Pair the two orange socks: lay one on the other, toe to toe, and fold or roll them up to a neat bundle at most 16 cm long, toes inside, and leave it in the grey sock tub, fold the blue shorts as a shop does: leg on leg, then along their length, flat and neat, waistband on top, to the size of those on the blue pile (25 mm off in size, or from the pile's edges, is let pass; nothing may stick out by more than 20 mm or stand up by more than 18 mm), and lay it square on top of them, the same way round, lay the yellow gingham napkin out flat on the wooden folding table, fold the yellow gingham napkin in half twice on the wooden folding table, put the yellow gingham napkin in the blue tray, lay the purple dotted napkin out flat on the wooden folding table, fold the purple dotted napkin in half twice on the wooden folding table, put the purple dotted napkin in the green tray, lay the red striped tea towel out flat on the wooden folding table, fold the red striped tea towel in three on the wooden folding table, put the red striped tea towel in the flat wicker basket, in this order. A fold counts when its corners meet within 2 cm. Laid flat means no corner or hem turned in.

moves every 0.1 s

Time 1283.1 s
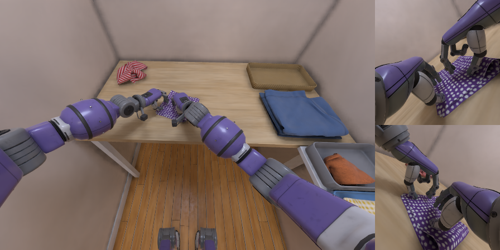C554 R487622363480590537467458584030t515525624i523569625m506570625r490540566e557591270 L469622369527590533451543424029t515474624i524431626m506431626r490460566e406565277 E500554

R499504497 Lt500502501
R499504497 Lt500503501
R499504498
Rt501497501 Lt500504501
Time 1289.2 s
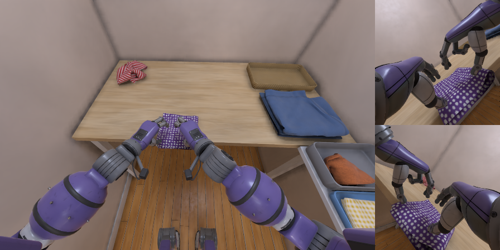C554 R495613320471582549463443573062t515509625i524586625m506586625r490540566e578599235 L475615321527582551467558425059t515490625i524416626m506416626r490460566e407590221 E500554

R503500481510503504500t500485500i500514500m500514500 L503500482509497497500t500516499i500485499m500485499
R501509484507502503500 L502508485507498497500
R500517489505501502500 L502515489505499498500m500495500
R500523494 L501521494
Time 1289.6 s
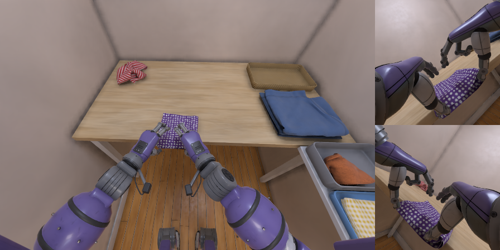C554 R495617314469575558467434568085t515497624i524597625m506597625r490540566e574601220 L476618315528576559471565430085t515503624i524404625m506403625r490460566e415592208 E500554

R500526498 L501522497
R500524502 L501521501
R500521505 L501520505
R500515509 L501515509
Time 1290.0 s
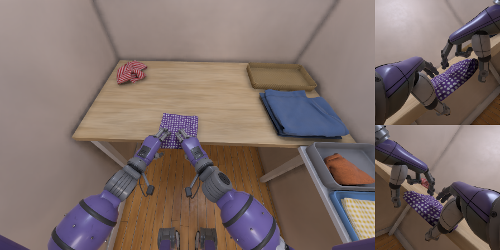C554 R495627315469575558467434568085t515496624i524597625m506597625r490540566e569602215 L476627316528576559471565430085t515503624i524404625m506403625r490460566e419595207 E500554

R499510512 L501510511
R499505514 L501506512500500500500
R499502512 L500502512
R499501511 L500500510
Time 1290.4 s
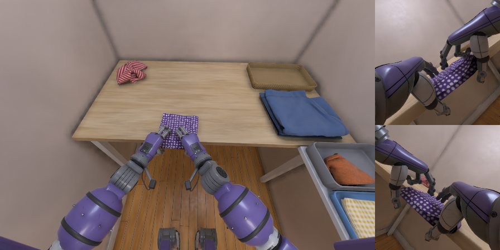C554 R495629320469575558468434568085t515496624i524597625m506597625r490540566e567603219 L476629321528575559471566430085t515503624i524404625m506403625r490460566e420596211 E500554

R499500510 L500500509
R499500508 L501500508
R499500505 L501500506
R500499503 L500500503
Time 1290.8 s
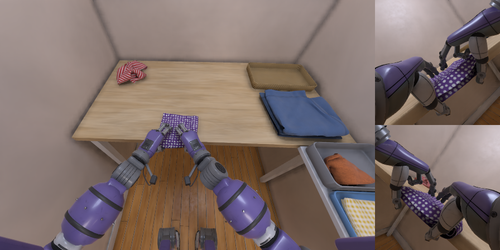C554 R494629323469575558467434568085t515496624i524597625m506597625r490540566e567603223 L476629324528576559471565430085t515503624i524404625m506403625r490460566e420597215 E500554

hold
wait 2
R501500499t500505500i500494500m500494500 L499500499t500493500i500507500m500505500
R501500498t500511500i500488500m500488500 L499500497t500487500i500513500m500511500
R501500497t500511500i500488500m500488500 L499499497t500487500i500512500m500512500
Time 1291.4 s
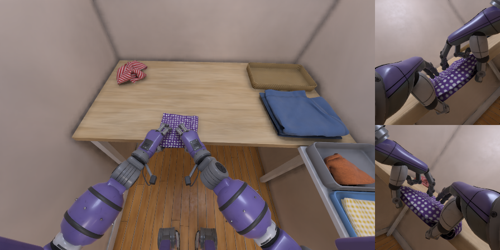C554 R495629323469575558467434568073t515502625i524590625m506591625r490540566e567603223 L476629324528576559471565430072t515496624i524411625m506408625r490460566e420597215 E500554

R501499497t500510500i500495500m500495500 L499499498t500495500m500510500
R502499498t500503500i500496500m500496500 L498499497t500496500m500505500
R502500498t500503500e505498500 L499499497t500496500i500503500m500501499
R501500497t500501500i500498500m500498500 L499499497t500490500i500505500m500502499r500500498
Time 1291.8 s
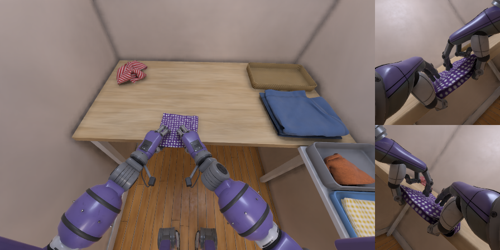C554 R495628322469575558468434568058t515510625i524582625m506583625r490540566e568603222 L475629323528576559471565430056t515488624i524418625m506417625r490460566e419596213 E500554

R501500498t500509500i500495500m500496500r500500498 L499499497t500499500i500501500m500501500r500501500
R501500498t500500499i500499500m500499500r500500499 Lt500503500i500498500r500500501
Rt500499500i500501500r500500501 Lr500500501
R500500500t500497500r500500501
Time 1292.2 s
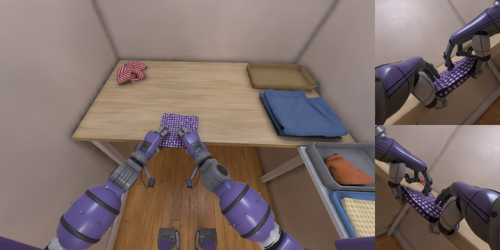C554 R496628321469575558467434568053t515512624i524581625m506581625r490540565e569602222 L475629322528576559471565430054t515488624i524419625m506418625r490460566e419596213 E500554

hold
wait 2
R500499499t500505500i500495500m500495500 L500499499t500494500i500505500m500505500
R501497497 L499497498
R501497496t500505500i500495500m500495500 L499496496i500505500m500505500
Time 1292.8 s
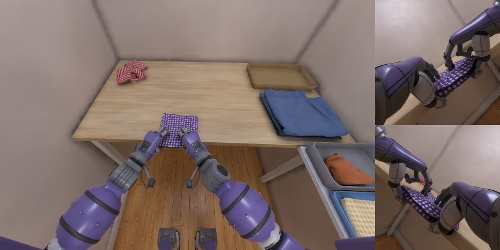C554 R496628321469575558468434568048t515515625i524578625m506578625r490540566e569602221 L475628322528576559471565430047t515484624i524422625m506422625r490460566e419596212 E500554

R501497496t500504500i500495500m500496500 L499496496t500496500i500505500m500504500
R501497497t500504500 L499497496t500499500i500500501m500501500
R501497497i500499500 L499498497t500492499i500503500m500503499r500500498
Rt500509498i500496499m500495499r500500498 Lt499500500i500501500m500500501r500500499
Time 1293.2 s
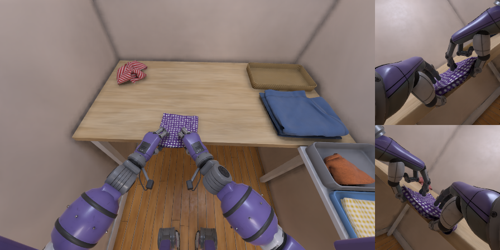C554 R496627319469575558468434568039t515519625i523573625m506574625r490540566e570602220 L475627320528576559471565430040t516480624i524425626m506426625r490460566e418595211 E500554

Rt500502500i500499500m500499500r500500499 L500499500t500494499i500505499m500504499
Rt500499500i500501500m500501500r500500501 Lt500501500i500501500m500501500r500500501
hold
Ri500501500r500500501 Lm500499501
Li500499500
hold
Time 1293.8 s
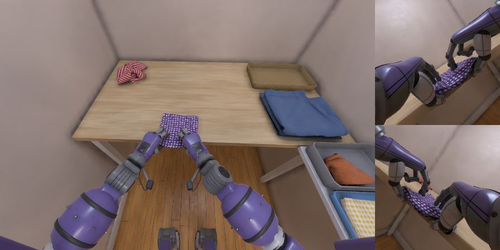C554 R496626319469575558467434568038t515521624i524573625m506573625r490540566e570602220 L475627320528576559471565430037t515479624i524427625m506427626r490460566e418595211 E500554

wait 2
R501499499t500505500i500495500m500495500 L500499499t500496501i500505500m500506500
R501498497t500511500i500490500m500489500 L499498498t500490501i500511500m500512500
R501498496t500511500i500489500m500489500 L499498497t500489500i500512500m500511500
R501498497t500502500i500499500m500499500 L499498497t500496499i500502500m500503499
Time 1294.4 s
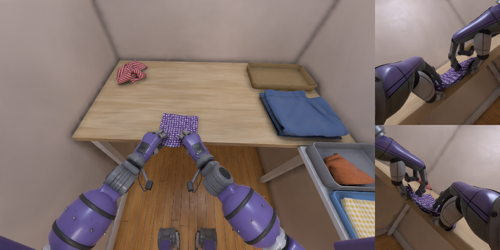C554 R497626318469575558467434568018t515530624i524563625m506563625r490540566e571602219 L474626319528576559471565430017t515470625i524438625m506438626r490460566e417595210 E500554

R501498497t501508498i499496499m500497499r500500498 L499498497t501490497i499504499m500505498r500500498
R501498497t501516495i499492498m500493497r500500497 L499498497t500497500i500502500m500502500r500500501
R501498497t502519494i499490497m500490496r500500497 L499499497t500496499i500504499m500503499r500500499
R501498497r500500497 L499499497t500491497i499507498m500506498r500499498
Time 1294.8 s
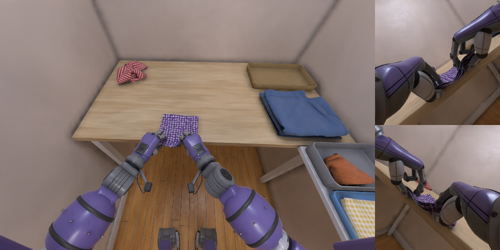C554 R497625317469575558467434568001t516542621i523558624m506558622r490540563e572601218 L474625318528576559471565430009t516464623i523441625m506441624r490460565e417594209 E500554

Rt501508497i499495498m500495499r500500497 L499499498t499501500i500499500m500500501r500500501
Rr500500497 Lt500498500i500501500m500501500r500501500
Ri499494499r500500497 Lt501492498i500504499m499504498r500500497
Rt501507498r500501497 Lr500500497
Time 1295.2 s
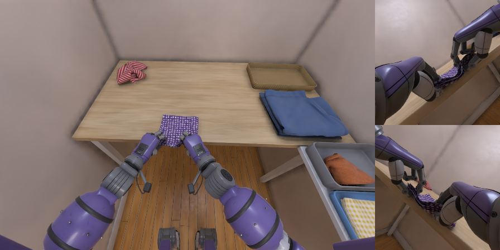C554 R497625317469575558467434568000t516542621i523558624m506557623r490540559e572601218 L474625317528576559471565430002t516460622i523443624m506443624r490460563e417594208 E500554

Rt500505499i500495499m499497499r500501497 Lt500496499i500502500m500503500r500500497
Rt500503500i500496499m499498500 Lt500499500i500501500m500501500r500500497
Rt500507498i500494499m500496499r500501499 Lt500495498i499503499m500503499
Rt501509497i499493498m500494498 Lt501489496i499506498m500506497r500499497
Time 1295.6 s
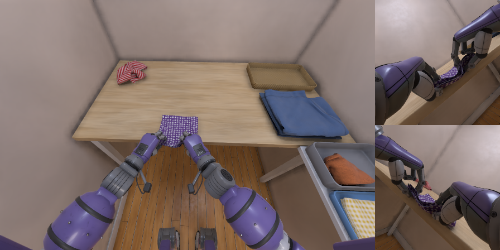C554 R497625317469575558468434568000t516542622i523558625m506557624r490542557e572601218 L474625317528576559471565430002t516460622i523443624m506444624r490459559e417594208 E500554

Ri499492498r500501499 Lt501488496
Rt501510496m500494497r500501499 Li499506498r500499498
Lr500499498
Rm499494497 Lm499507498
Rt500511496 Lr500499499
Li499507498
Lt501488496m500507497
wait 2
Lt501487495i498507498
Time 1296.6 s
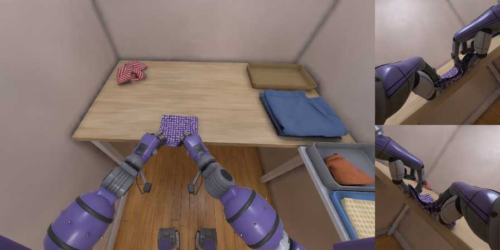C554 R497625317469575558468434568000t516542622i524557625m506556624r490543556e572601218 L474625317528575559471566430001t516460623i524444625m506444625r490457556e417594208 E500554

Lm499508497
hold
Li499508497
Lt501486495m500508496
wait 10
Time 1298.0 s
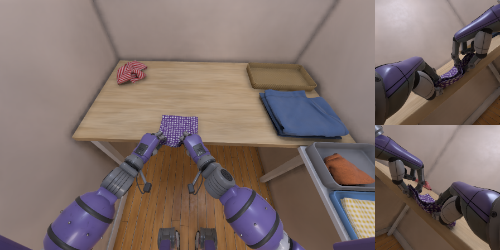C554 R497625317469575558468434568000t516542622i524557625m506556624r490543556e572601218 L474625317528575559471566430001t516460623i524444625m507445625r490457556e417594208 E500554

R501494503499501499500 L500495503499499500500
R501487507497501499500 L500488506497499501500
R501479511495502498500 L501479510495499502500e484495520
R501474513494503497500 L501473513494498502500e481494527
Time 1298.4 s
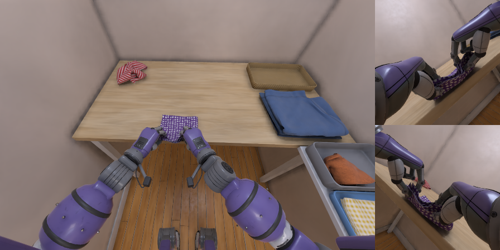C554 R498618320472579555468438572000t516542622i524557625m506556624r490543556e575601225 L474619320526579556471561426000t516460623i524444625m507445625r490457556e413593213 E500554

R502472514494503498500 L500471514494498502500e484494529
R502472515494502498500 L500471514494499502500
R503472516494502498500 L501472515494499502500
R504474516494502499500i499492497 L502474516495499501500
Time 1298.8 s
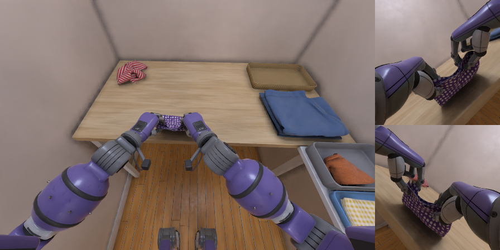C554 R499607326476584548469446578000t517542623i524557625m506556624r490543556e577599238 L474607326523584549471554421000t516460623i524444625m507445625r490457556e408591226 E500554

R505474518495502499500m500494498 L503474517495499501500
R505474518495501499500 L503474518495499501500
R507474517496501500500 L504474516496500500500
R509472515497501500500i498492497m500493497e504489528 L506472514497500500500
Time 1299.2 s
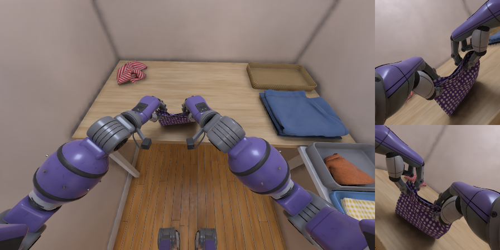C554 R501596333477587543470452582000t517541623i524557625m506556625r490543556e576596251 L476596333522587543472548417000t516460623i524444625m507445625r490457556e407589240 E500554

R510472511498501500500 L508472510498500500500
R512471509t500512495 L510471508
R513471508499500500500 L510471507500500499500
R513472507 L509472507500500499500
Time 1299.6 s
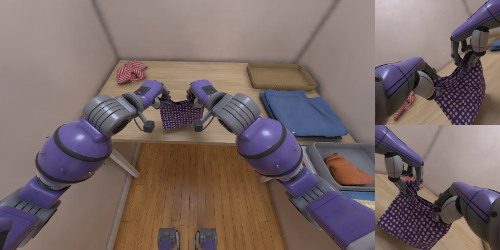C554 R506583337477588541470453583000t517541623i524557625m506555625r490543556e578591260 L480583336523588542472547416000t516460623i524444625m507445625r490457556e411588251 E500554

R511478505500500501500 L507477506
R509484504 L505484504500500500500
R506491502 L503491502
R503497501
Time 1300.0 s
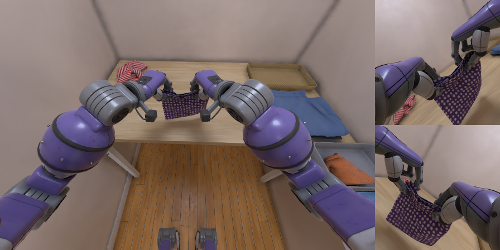C554 R508577338476588541470453583000t517541623i524557625m506555625r490543556e580588264 L483578338523588541472547416000t516460623i524444625m507445625r490457556e414586258 E500554

hold
hold
hold
hold
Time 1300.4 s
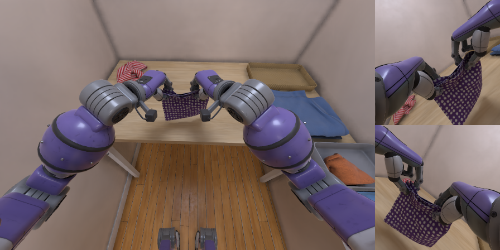C554 R508577338476588541470453583000t517541623i524557625m506555625r490543556e580588264 L483578338523588541472547416000t516460623i524444625m507445625r490457556e414586258 E500554

hold
hold
hold
hold
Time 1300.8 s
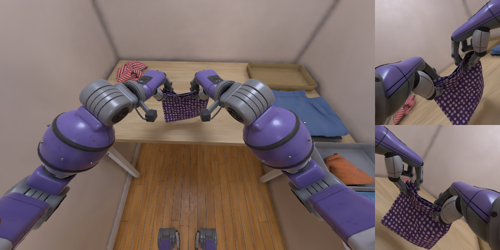C554 R508577338476588541470453583000t517541623i524557625m506555625r490543556e580588264 L483578338523588541472547416000t516460623i524444625m507445625r490457556e414586258 E500554

hold
hold
hold
hold
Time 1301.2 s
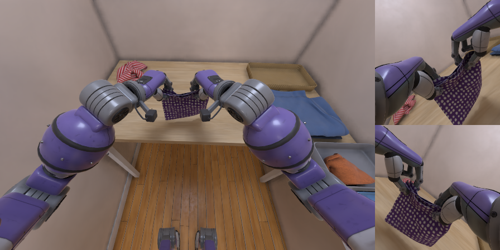C554 R508577338476588541470453583000t517541623i524557625m506555625r490543556e580588264 L483578338523588541472547416000t516460623i524444625m507445625r490457556e414586258 E500554

R501500501500500500500
hold
hold
E496499
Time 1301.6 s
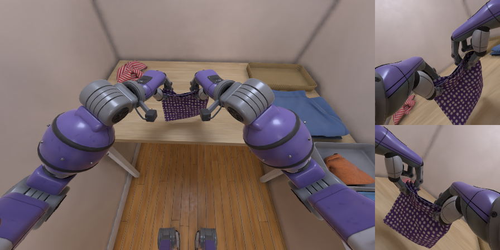C554 R508577338476588541470453583000t517541623i524557625m506555625r490543556e580588264 L483578338523588541472547416000t516460623i524444625m507445625r490457556e414586258 E500554

E479497
E452493
E419488
E389484
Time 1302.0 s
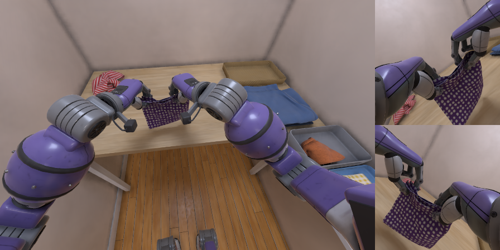C552 R485578336468588535453453575000t517541623i524557625m506555625r490543556e571589280 L460578331514588545491547412000t516460623i524444625m507445625r490457556e410587238 E488553

E365481
E349478
E345478
E349478
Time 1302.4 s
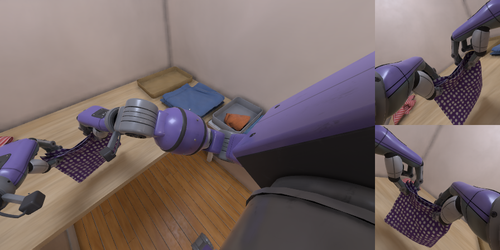C547 R425580304453588508417453532000t517541623i524557625m506555625r490543556e528590311 L409580285484588545545547424000t516460623i524444625m507445625r490457556e424589181 E451547

E363480
E386483
E415488
E449493
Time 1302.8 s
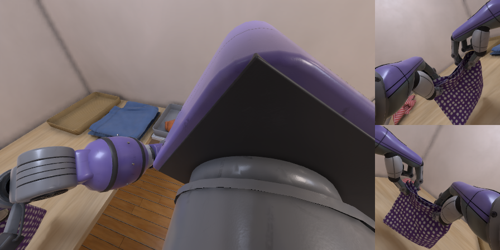C543 R399581260455588486412453490000t517541623i524557625m506555625r490543556e487592313 L393581235465588532575547453000t516460623i524444625m507445625r490457556e455590150 E423543

hold
hold
hold
hold
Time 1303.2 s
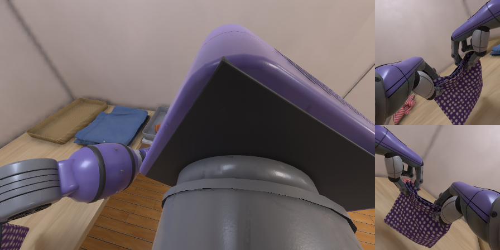C543 R397581254456588484413453485000t517541623i524557625m506555625r490543556e483592312 L393582230463588530577547457000t516460623i524444625m507445625r490457556e459590148 E420543

hold
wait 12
E507501
E526504
E554508
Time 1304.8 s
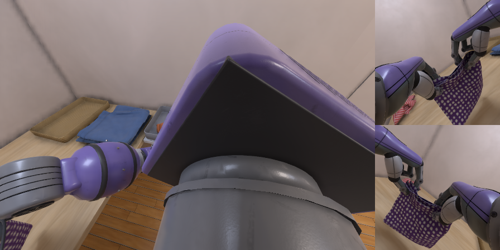C543 R398581258455588485412453488000t517541623i524557625m506555625r490543556e485592313 L393581233464588531576547455000t516460623i524444625m507445625r490457556e457590149 E422543

E586512
E615516
E639520
E653522
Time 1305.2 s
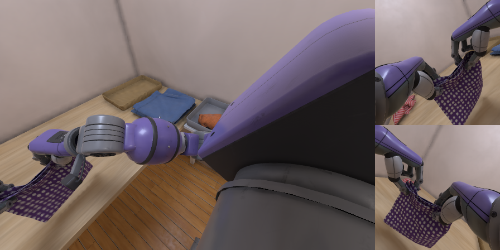C546 R420580299453588505415453526000t517541623i524557625m506555625r490543556e522591312 L405580278481588543550547427000t516460623i524444625m507445625r490457556e427589176 E447547

E657523
E650521
E633519
E609515
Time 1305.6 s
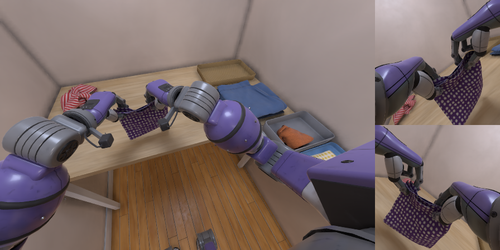C552 R479578335466588533449453572000t517541623i524557625m506555625r490543556e568589284 L455578328511588546496547412000t516460623i524444625m507445625r490457556e410587233 E484552

E577511
E544506
hold
hold
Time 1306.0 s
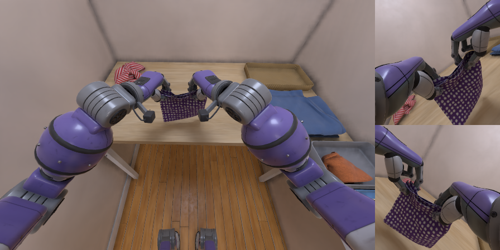C554 R507577338476588541469453583000t517541623i524557625m506555625r490543556e580588265 L482578337523588542473547416000t516460623i524444625m507445625r490457556e413586257 E500554

hold
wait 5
B500500498
B500499493
B499499486
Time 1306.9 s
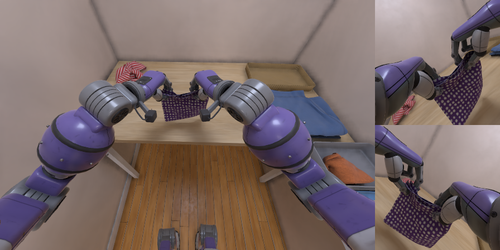C554 R508577338476588541470453583000t517541623i524557625m506555625r490543556e580588264 L483578337523588542472547416000t516460623i524444625m507445625r490457556e414586258 E500554

B498498479
B498498473
B497497466
B497497459
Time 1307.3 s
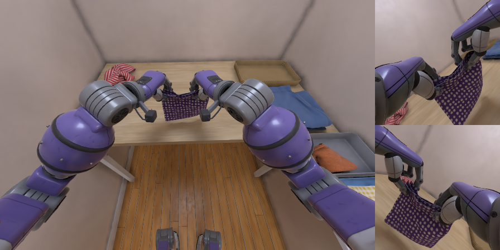C554 R508577338476588541470453583000t517541623i524557625m506555625r490543556e580588264 L483578337523588542472547416000t516460623i524444625m507445625r490457556e414586258 E500554

B496496453
B496496448
B495496442
B495496437
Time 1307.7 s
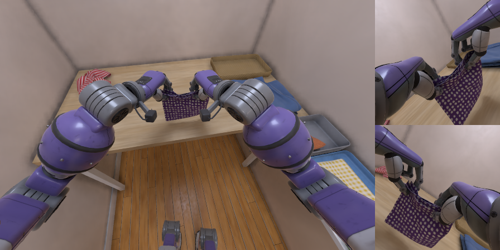C554 R508577338476588541470453583000t517541623i524557625m506555625r490543556e580588264 L482578337523588541472547416000t516460623i524444625m507445625r490457556e414586258 E500554

B494495432
B494494428
B494494426
B493494421
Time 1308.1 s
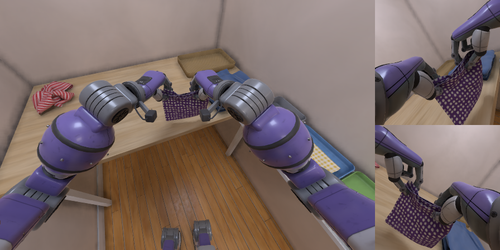C554 R508577338476588541470453583000t517541623i524557625m506555625r490543556e580588264 L482578337523588541472547416000t516460623i524444625m507445625r490457556e414586258 E500554

B493494419
B493494418
B493494417
B493494414
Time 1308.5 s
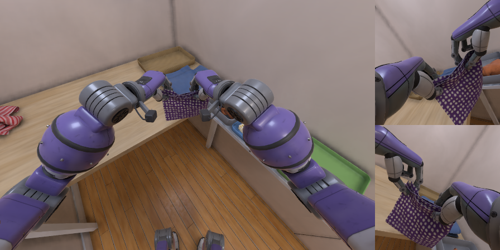C554 R508577338476588541470453583000t517541623i524557625m506555625r490543556e580588264 L483578337523588541472547416000t516460623i524444625m507445625r490457556e414586258 E500554

B493494414
B493494415
B493493416
B493493417
